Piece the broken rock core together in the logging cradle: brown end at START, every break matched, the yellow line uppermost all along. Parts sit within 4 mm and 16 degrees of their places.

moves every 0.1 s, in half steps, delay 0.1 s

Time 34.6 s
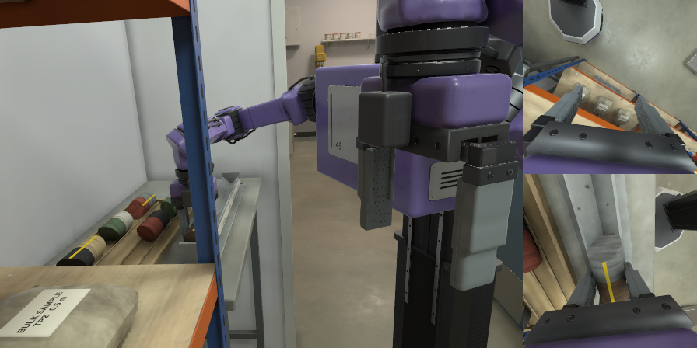C516 R460586444501600500600499494051e476533526 L529532316500600500533500406094e602519305

hold
hold
R500496497
hold
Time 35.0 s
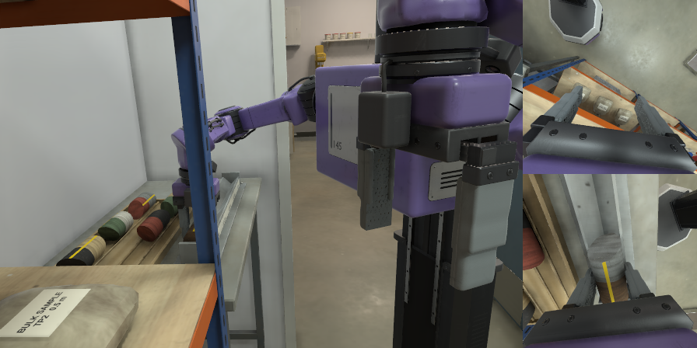C516 R460586443497600500600503494051e476533526 L529532316500600500533500406094e602519305

hold
R500496500
hold
R499498498
R500498497
R499498496
R499498496
R499498496
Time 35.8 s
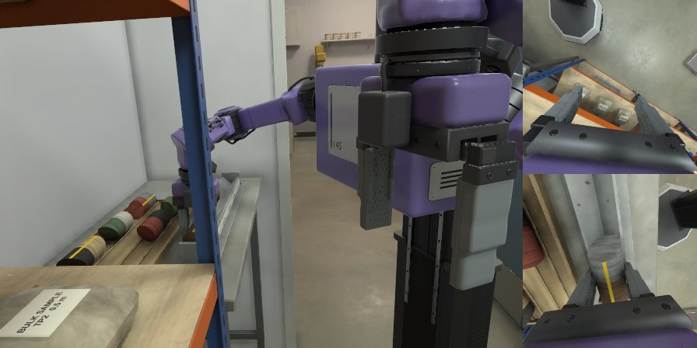C516 R460586442497600500600503494051e475534525 L529532316500600500533500406094e602519305

hold
R500498497
R500498497
hold
R500498497
